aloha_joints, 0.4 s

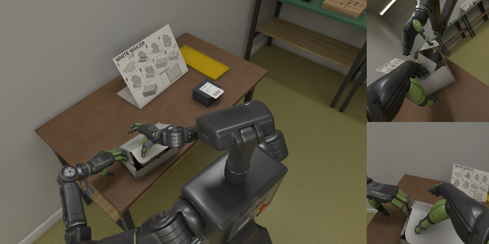R joints 55 10 -63 122 7 -99 87, 460 72 1043, 34 40 -85, 94 -14 30, 96, tips 15 -12 123, 21 106 124, 4 106 126, -12 107 121, -28 104 102. L joints 42 47 -37 84 119 -74 -72, 476 174 946, 2 -47 -88, -3 88 -47, 71, tips 15 -4 124, 21 -90 126, 4 -90 125, -12 -91 122, -28 -92 108. Torso joints 437. Base. Camera -193 379 1984, 49 -42 -76, -65 -76 0
[0.728, 0.814, -0.647, 1.472, 2.069, -1.289, -1.261, 0.74, 0.015, -0.004, 0.124, 0.021, -0.090, 0.126, 0.004, -0.090, 0.125, -0.012, -0.091, 0.122, -0.028, -0.092, 0.108, 0.967, 0.181, -1.106, 2.125, 0.122, -1.722, 1.522, 1.00, 0.015, -0.012, 0.123, 0.021, 0.106, 0.124, 0.004, 0.106, 0.126, -0.012, 0.107, 0.121, -0.028, 0.104, 0.102, 0.437, 0.000, 0.000, 0.000]

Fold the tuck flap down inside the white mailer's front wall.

[0.711, 0.788, -0.660, 1.461, 2.044, -1.275, -1.283, 0.74, 0.015, -0.003, 0.124, 0.021, -0.090, 0.126, 0.004, -0.090, 0.125, -0.012, -0.091, 0.122, -0.028, -0.092, 0.108, 0.967, 0.182, -1.108, 2.125, 0.121, -1.719, 1.522, 1.00, 0.014, -0.011, 0.124, 0.021, 0.106, 0.124, 0.004, 0.106, 0.126, -0.012, 0.106, 0.121, -0.028, 0.105, 0.102, 0.437, 0.000, 0.000, 0.000]
